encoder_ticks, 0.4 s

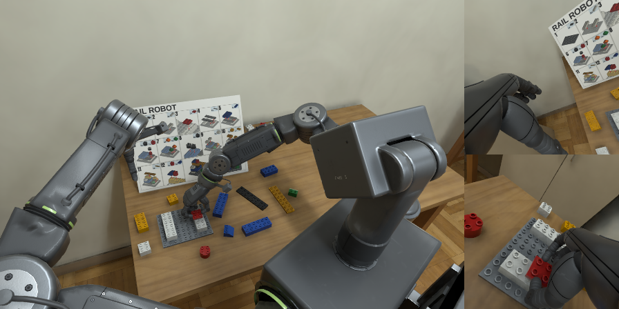R joints 98 24 -120 90 122 -32 -23, 498 12 34, -16 2 -99, 31 95 -3, 17, tips 14 19 91, 14 58 92, 5 38 53, -9 36 47, -18 35 43. L joints 121 47 -96 104 84 -81 58, 540 177 316, 0 0 -100, -100 0 0, 81, tips 13 10 103, 18 -89 104, 3 -90 105, -11 -90 102, -24 -88 86. Torso joints 630. Base. Camera 0 328 789, 56 -52 -64, -65 -76 4
3163,2316,686,3077,3434,1688,1792,17,14,19,91,14,58,92,5,38,53,-9,36,47,-18,35,43,3428,2585,954,3233,2999,1127,2704,81,13,10,103,18,-89,104,3,-90,105,-11,-90,102,-24,-88,86,630,0,0,2048

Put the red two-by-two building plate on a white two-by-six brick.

3141,2314,705,3043,3468,1638,1782,1,14,26,88,16,48,88,5,38,53,-9,36,47,-18,35,43,3428,2586,954,3233,2999,1127,2704,81,13,10,103,18,-89,104,3,-90,105,-11,-90,102,-24,-88,86,630,0,0,2048
